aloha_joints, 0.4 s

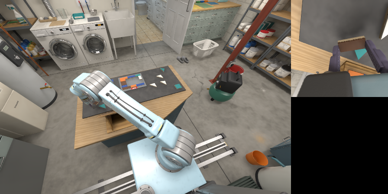R joints -42 62 -5 70 -9 56 -20, 557 409 58, 0 0 -100, 66 -75 0, 50. Torso joints 595. Base. Camera 10 161 744, 57 -19 -80, -32 -95 0
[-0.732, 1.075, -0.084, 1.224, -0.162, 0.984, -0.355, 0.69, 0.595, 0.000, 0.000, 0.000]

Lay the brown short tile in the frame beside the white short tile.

[-0.510, 1.015, -0.012, 1.340, -0.233, 0.917, -0.678, 0.61, 0.595, 0.000, 0.000, 0.000]
